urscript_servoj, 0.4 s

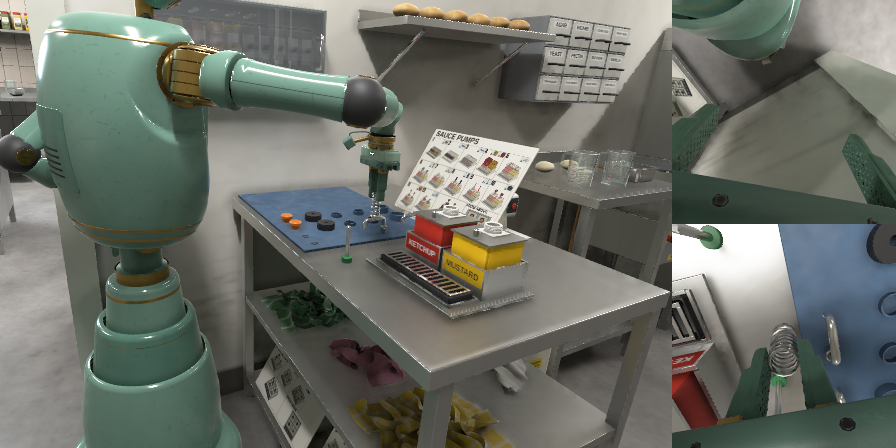R joints 86 61 -89 98 116 -101 84, 473 -348 981, 0 1 -100, 26 97 0, 24. L joints -50 -6 7 124 25 -80 45, 70 262 711, 1 2 -100, -53 85 1, 110. Torso joints 372. Base. Camera -390 -1077 1271, 67 67 -32, 72 -69 5
servoj([1.4994, 1.0628, -1.5475, 1.7122, 2.0223, -1.7581, 1.4616]) # right
rq_move(198) # right
servoj([-0.8719, -0.1043, 0.1269, 2.1642, 0.4322, -1.3991, 0.7829]) # left
rq_move(0) # left
set_torso([0.372])
set_base([0.000, 0.000, 0.0000])

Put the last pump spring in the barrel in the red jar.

servoj([1.5713, 1.1336, -1.4915, 1.4914, 2.1437, -1.9004, 1.2334]) # right
rq_move(221) # right
set_base([0.000, 0.000, -0.0004])
